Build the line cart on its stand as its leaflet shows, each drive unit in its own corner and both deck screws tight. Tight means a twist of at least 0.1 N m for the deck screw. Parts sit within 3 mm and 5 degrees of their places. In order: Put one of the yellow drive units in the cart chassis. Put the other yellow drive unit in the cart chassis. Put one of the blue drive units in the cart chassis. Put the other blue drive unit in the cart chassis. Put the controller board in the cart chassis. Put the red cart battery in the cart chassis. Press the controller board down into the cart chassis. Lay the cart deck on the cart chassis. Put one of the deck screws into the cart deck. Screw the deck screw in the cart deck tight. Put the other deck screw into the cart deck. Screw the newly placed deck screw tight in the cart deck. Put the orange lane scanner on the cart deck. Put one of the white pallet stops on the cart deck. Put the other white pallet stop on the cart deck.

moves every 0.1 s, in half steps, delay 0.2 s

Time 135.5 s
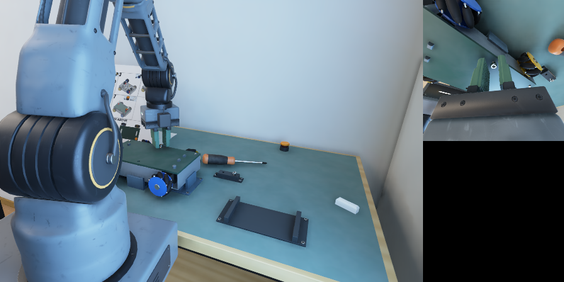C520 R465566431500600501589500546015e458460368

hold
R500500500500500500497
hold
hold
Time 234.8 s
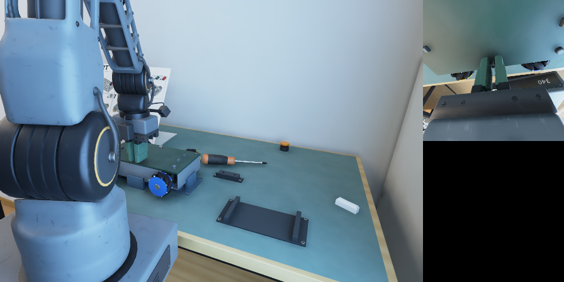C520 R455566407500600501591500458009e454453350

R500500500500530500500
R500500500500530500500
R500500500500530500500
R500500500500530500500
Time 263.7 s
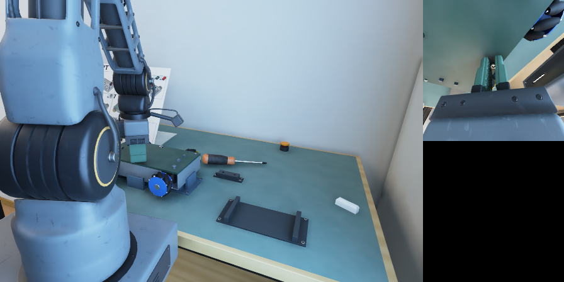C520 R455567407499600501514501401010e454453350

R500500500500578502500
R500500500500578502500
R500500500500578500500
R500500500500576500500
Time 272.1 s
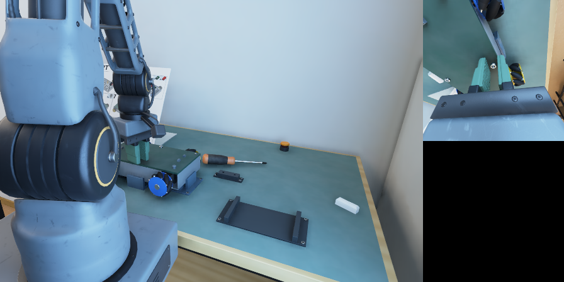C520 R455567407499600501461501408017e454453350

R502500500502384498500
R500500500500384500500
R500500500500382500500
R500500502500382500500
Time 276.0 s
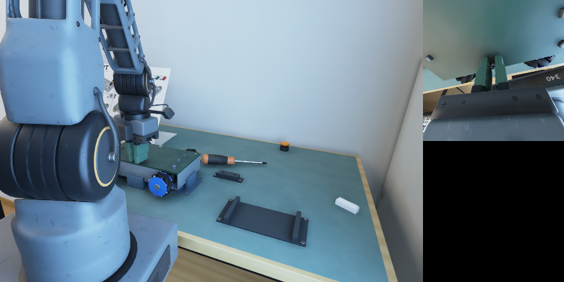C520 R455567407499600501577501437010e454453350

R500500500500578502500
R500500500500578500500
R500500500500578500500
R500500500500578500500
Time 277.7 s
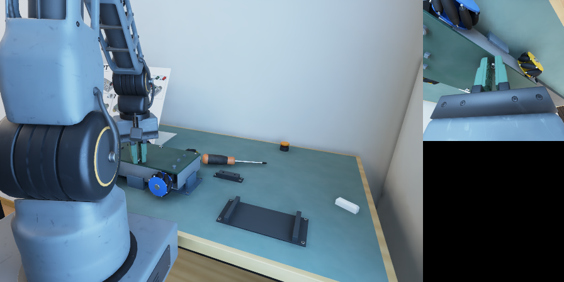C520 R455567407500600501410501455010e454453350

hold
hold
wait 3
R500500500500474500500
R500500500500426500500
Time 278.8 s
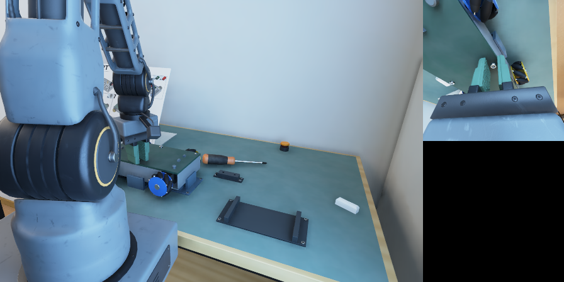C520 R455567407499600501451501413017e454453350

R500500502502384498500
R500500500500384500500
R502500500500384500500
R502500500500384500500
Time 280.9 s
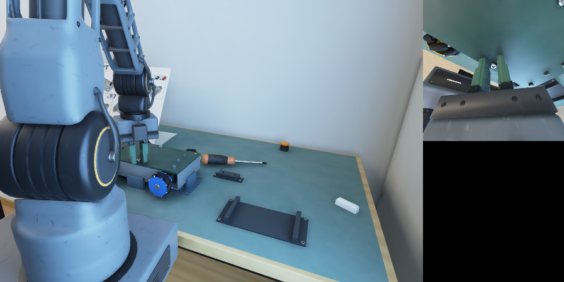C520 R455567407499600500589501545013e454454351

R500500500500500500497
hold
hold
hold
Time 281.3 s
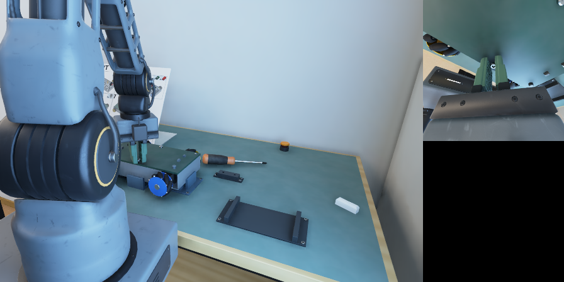C520 R455567407500600500589501545010e454454351

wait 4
R500500500500518500500
R500500500500550500500
R500500500500572500500
R500500500500578502500
R500500500500576502500
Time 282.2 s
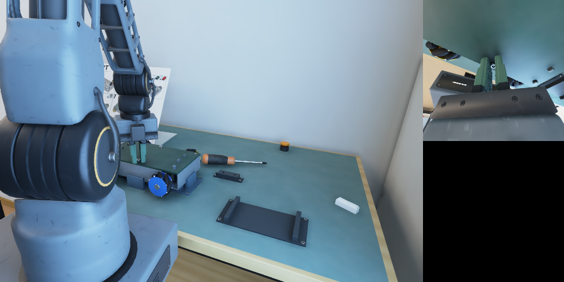C520 R455567407500600500598501521010e454454351

R500500500500576500500
R500500500500578500500
R500500500500578500500
R500500500500578500500
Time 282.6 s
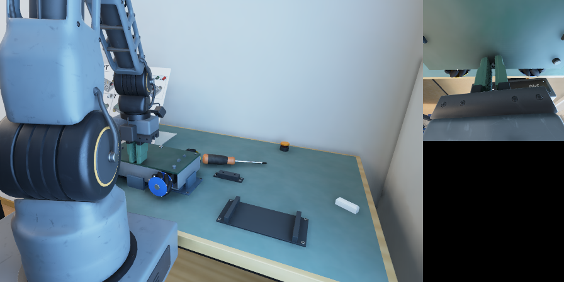C520 R455567407499600500593501462010e454454351

R500500500500576502500
R500500500500578502500
R500500500500578500500
R500500500500576500500
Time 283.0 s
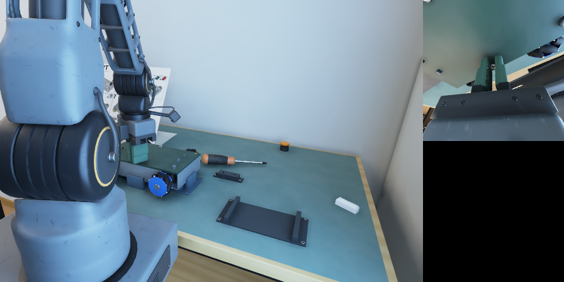C520 R455567407499600501555501417010e454454350

R500500500500576500500
R500500500500578500500
R500500500500578500500
R500500500500578502500
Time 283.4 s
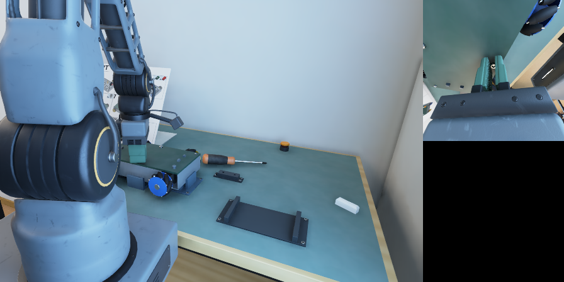C520 R455567407499600501499501400010e454453350

R500500500500578502500
R500500500500578500500
R500500500500576500500
R500500500500578500500
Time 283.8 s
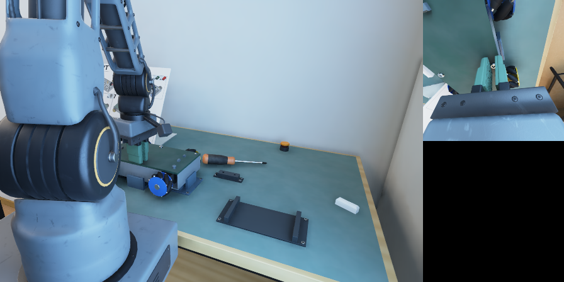C520 R455567407499600501443501418010e454453350

R500500500500560500500
R500500500500528500500
hold
hold
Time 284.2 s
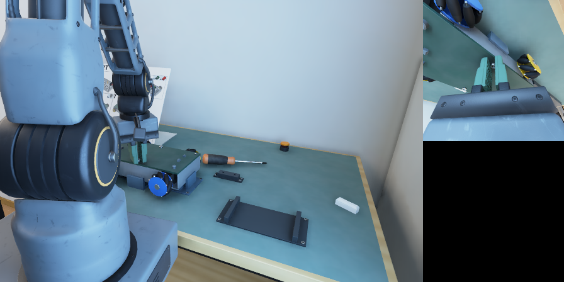C520 R455567407500600501411501455010e454453350

R500500500500500500507
hold
hold
hold
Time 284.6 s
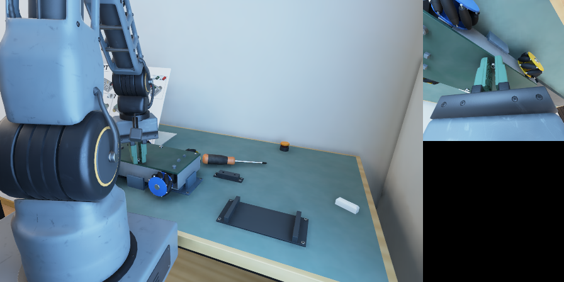C520 R455567407500600501410501456015e454453350

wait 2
R500500500500474500500
R500500500500426500500
R500500500500394500500
R500500500500384500500
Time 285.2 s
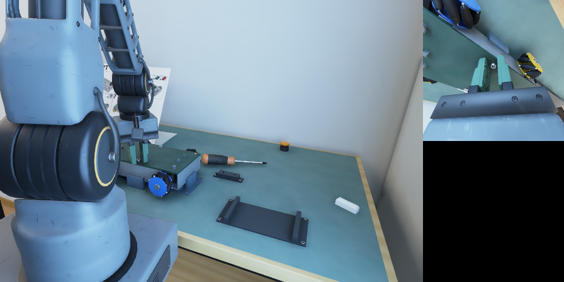C520 R455567407500600501419501442017e454453350

R500500500500384500500
R502500500500382498500
R502500500502382498500
R500500500500384500500
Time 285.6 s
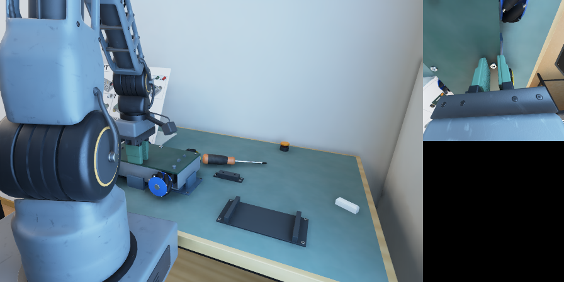C520 R455567407499600501493501400017e454454350

R500500500500384500500
R500500500500384500500
R500500500500384500500
R500500500500382500500
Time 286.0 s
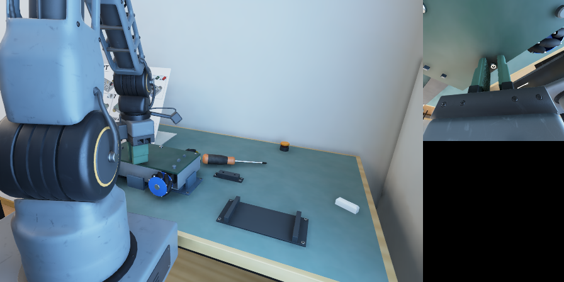C520 R455567407499600501574502433017e454454351

R500500500500384498500
R500500500500384498500
R500500500500410500500
R500500500500458500500
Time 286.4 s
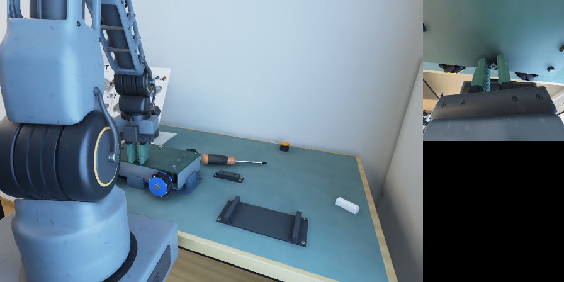C520 R455567407499600500599501516017e454454351

R500500498500490500500
hold
hold
hold
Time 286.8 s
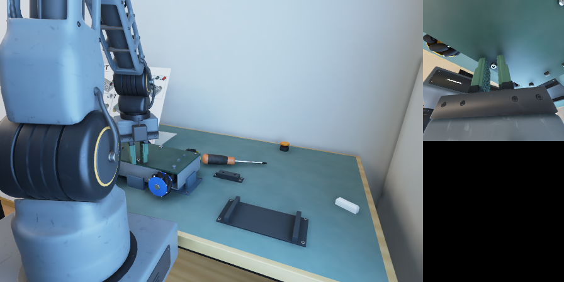C520 R455567407499600500590501545017e454454351

R500498500500500500496
hold
hold
hold
R500500500500500500497
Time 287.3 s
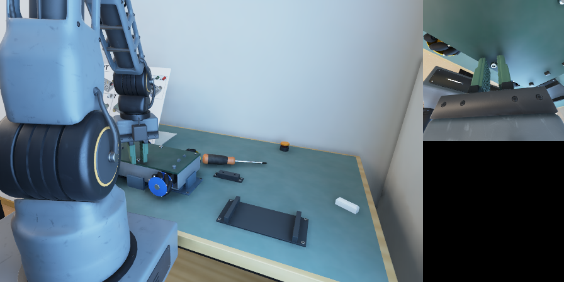C520 R455567407499600500590501544013e454454351

hold
R500500500500500500497
hold
hold
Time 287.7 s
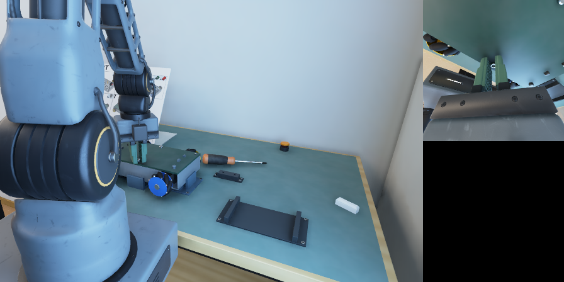C520 R455567407499600500590501544010e454454351

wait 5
R500500500500518500500
R500502500500550500500
R500502500500572500500
R500500500500578500500
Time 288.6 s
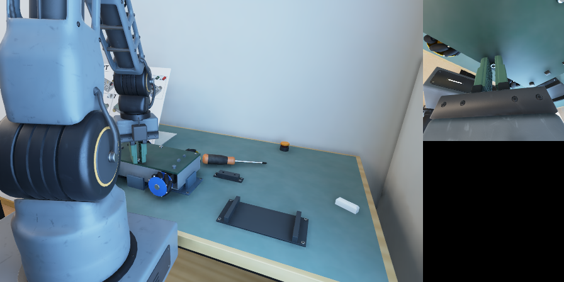C520 R455567407499600500594501534010e454454351

R500500500500578502500
R500500500500576502500
R500500500500578500500
R500500500500578500500
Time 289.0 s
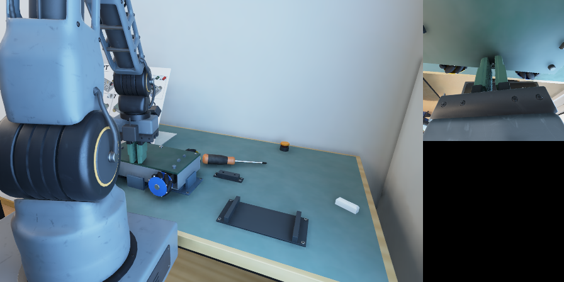C520 R455567407498600500597502476010e454454350

R500500500500576500500
R500500500500578500500
R500500500500578502500
R500500500500576502500
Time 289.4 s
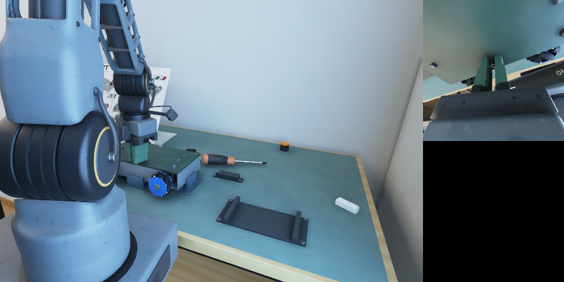C520 R455567407499600501567501426010e454453350

R500500500500578500500
R500500500500578500500
R500500500500576500500
R500500500500578500500
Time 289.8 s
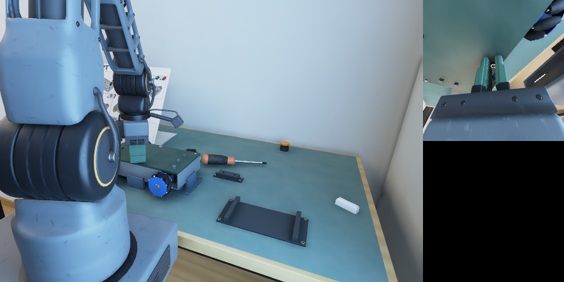C520 R455567407499600502513502401010e454453350

R500500500500578502500
R500500500500576502500
R500500500500576500500
R500500500500578500500
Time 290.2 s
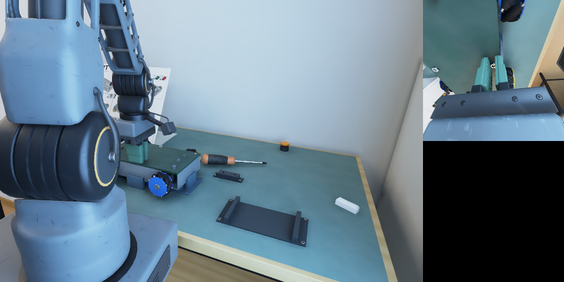C520 R455567407499600502455501411010e454453350

R500500500500578500500
R500500500500560500500
R500500500500528500500
hold
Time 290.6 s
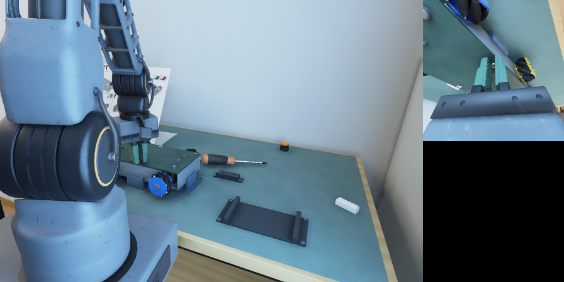C520 R455567407500600502414501450010e454453350

hold
R500500500500500500507
hold
hold
hold
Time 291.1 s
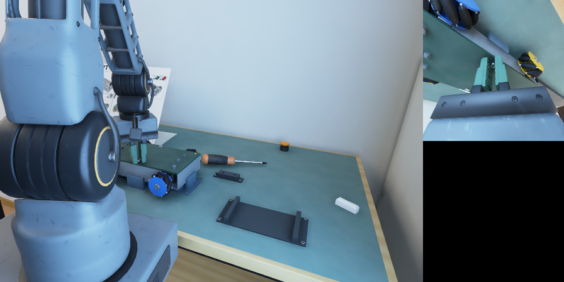C520 R455567407501600502410501456010e454453350

hold
hold
R500500500500500500494
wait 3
R500500500500500500497
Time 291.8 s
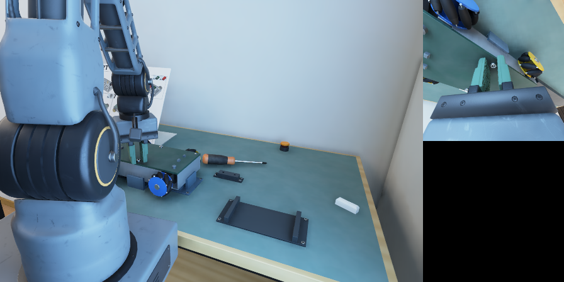C520 R455567407501600502410501456014e454453350

hold
R500500500500500500497
R500500500500500500497
hold
hold
hold
R500500500500500500497
hold
hold
R500500500500500500508
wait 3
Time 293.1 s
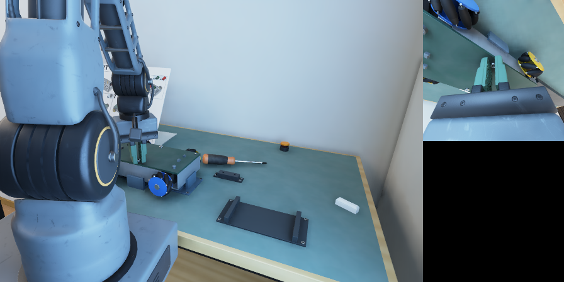C520 R455567407501600502410501456009e454453350

hold
hold
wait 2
R500500500500474500500
R500500500500426500500
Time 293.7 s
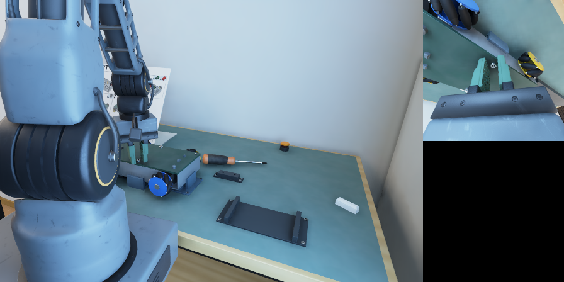C520 R455567407501600502410501456017e454453350

R500500500500394498500
R500500500500384498500
R500500500500382498500
R502500500500384498500
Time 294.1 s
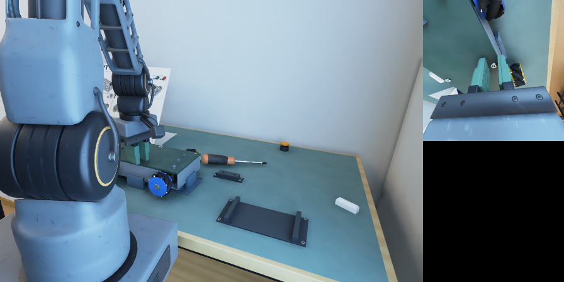C520 R455567407500600502461502408017e454453350

R500500500498384498500
R500500500498382498500
R500500500500384498500
R500500500500384500500
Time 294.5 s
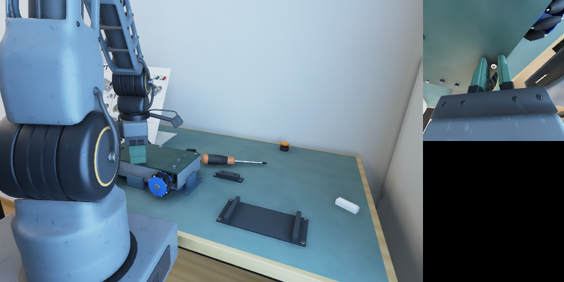C520 R455567407500600502548501412017e454454350

R500500500498382498500
R500500500500384498500
R500500500500384498500
R500500500500384498500
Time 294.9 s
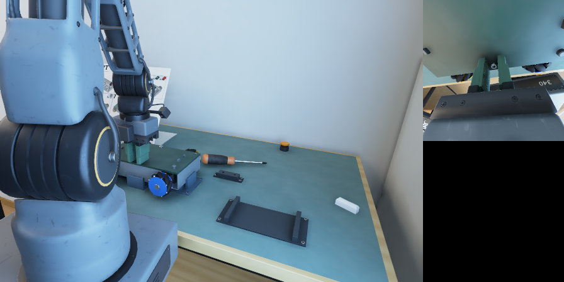C520 R455567407500600501598501482017e454454350

R500500500498410498500
R500500500498458500500
R500500500500490500500
hold
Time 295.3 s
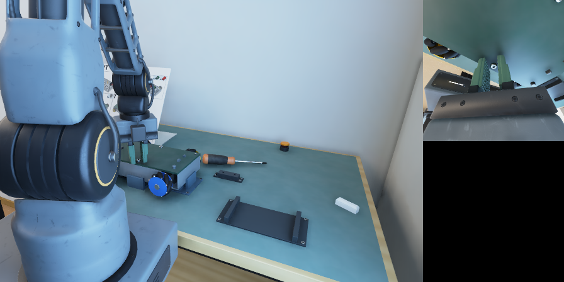C520 R455567407500600501590500544017e454454351

hold
hold
R500500500500500500494
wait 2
R500500500500500500494
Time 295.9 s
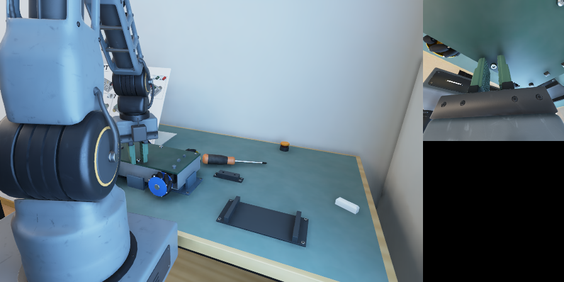C520 R455567407500600501590499544017e454454351

R500498500500500500496
hold
hold
R500500498500500500497
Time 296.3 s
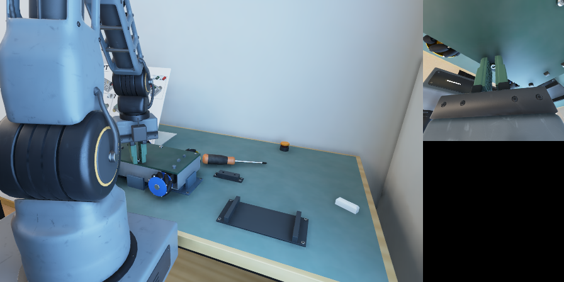C520 R455567407500600501590499544010e454454351

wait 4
R500500500500508500500
R500500500500520502500
R500500500500528502500
R500500500500530500500
R500500500500530500500
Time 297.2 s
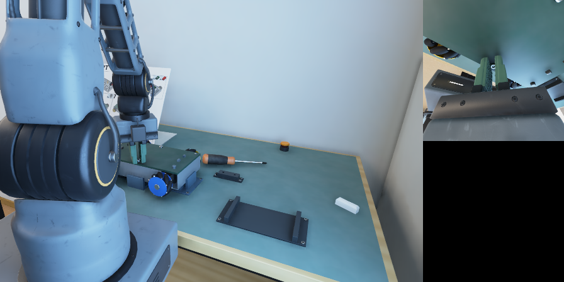C520 R455567407499600501594500535010e454454351

R500500500500530500500
R500500500500530500500
R500500500500530500500
R500500500500530502500
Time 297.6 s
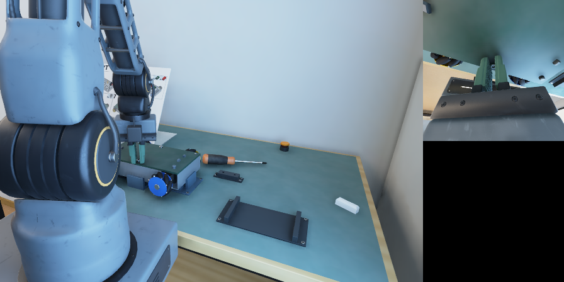C520 R455567407500600501599500512010e454454350

R500500500500530502500
R500500498500530500500
R500500498500528500500
R500500500500528500500
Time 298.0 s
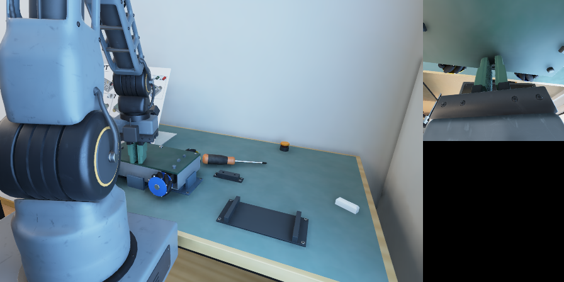C520 R455567407500600501599501489010e454454350

R500500500500530500500
R500500500500530500500
R500500500500530502500
R500500500500530502500
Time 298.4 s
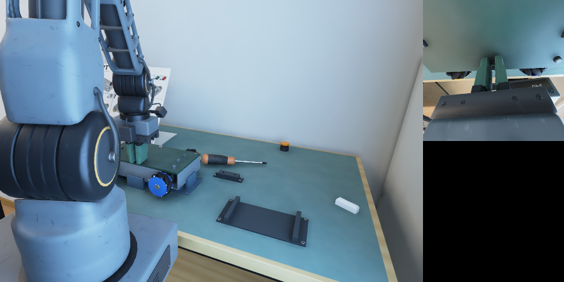C520 R455567407500600502594500467009e454454350

R500500500500530500500
R500500500500522500500
R500500500500510500500
hold
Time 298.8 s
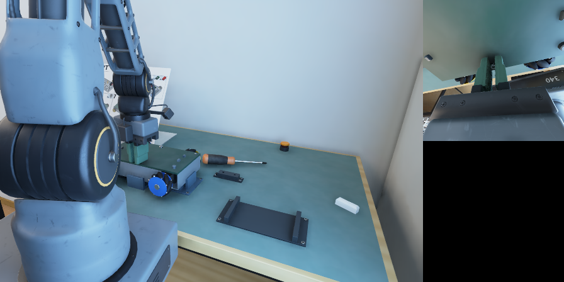C520 R455567407500600501584501447010e454454350

hold
R500500500500504500500
R500500500500530500500
R500500498500558502500
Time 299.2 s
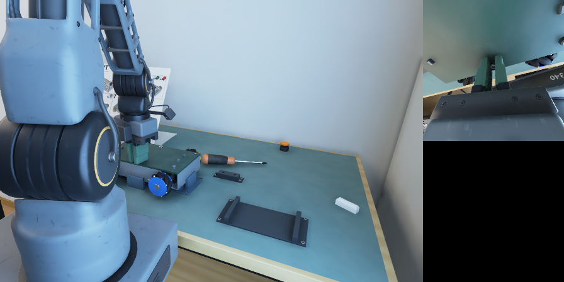C520 R455567407500600501583501444009e454454350

R500500498500572502500
R500500498500574500500
R500500500500572500500
R500500500502572502500
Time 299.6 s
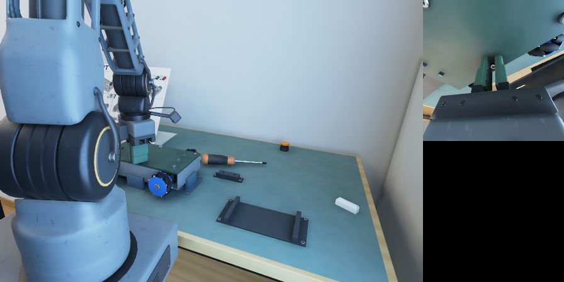C520 R455567407500600501551501414010e454454350

R500500500502572502500
R500500500500572502500
R500500500500572500500
R500500500500572500500
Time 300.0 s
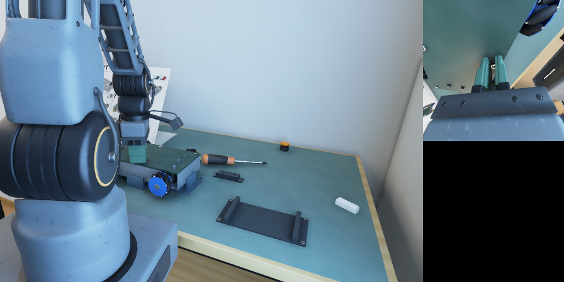C520 R455567407500600502498502400010e454453350

R500500500500572502500
R500500500500572502500
R500500500500572500500
R500500500500572500500
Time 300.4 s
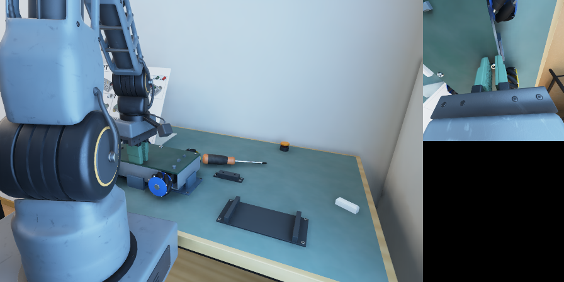C520 R455567407500600502445502416010e454453350

R500500500502568502500
R500498500502540500500
R500498500500514500500
hold
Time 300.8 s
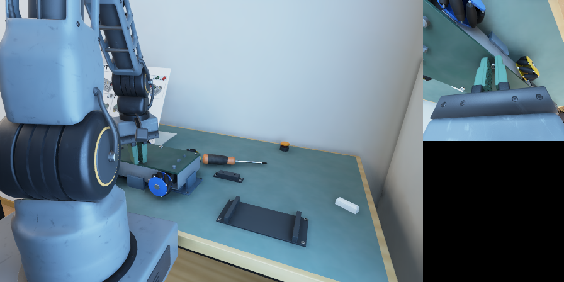C520 R455567407500600502411501454010e454453350

hold
R500500500500500500508
hold
hold
hold
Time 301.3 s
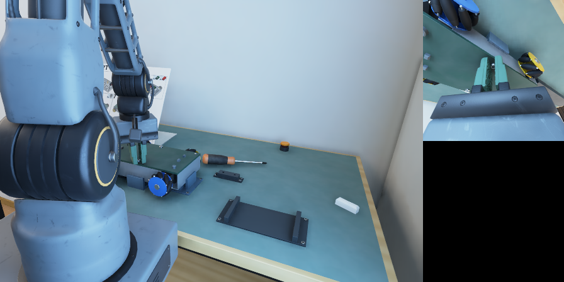C520 R455567407501600502410501456009e454453350

hold
hold
hold
R500500500500472500500
R500500500500426498500
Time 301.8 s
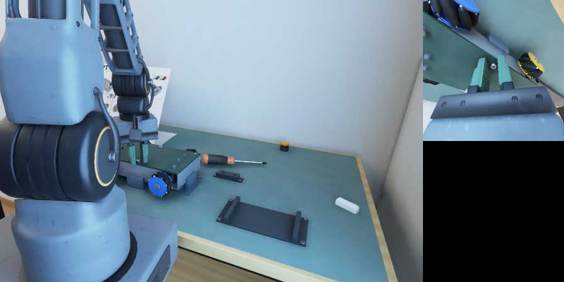C520 R455567407501600502410501456018e454453350

R500500500500394498500
R500500500500384498500
R500500500500384498500
R500500502498384498500
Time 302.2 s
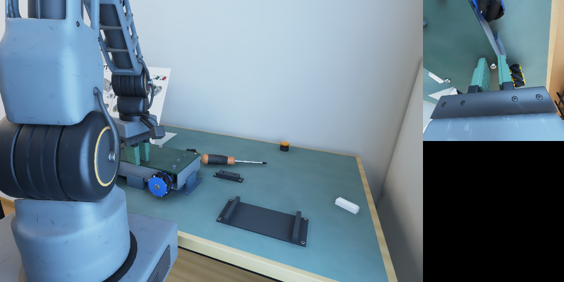C520 R455567407500600502460502408018e454453350

R500500502498384498500
R500500500500382500500
R500500498500382500500
R500500500500384498500
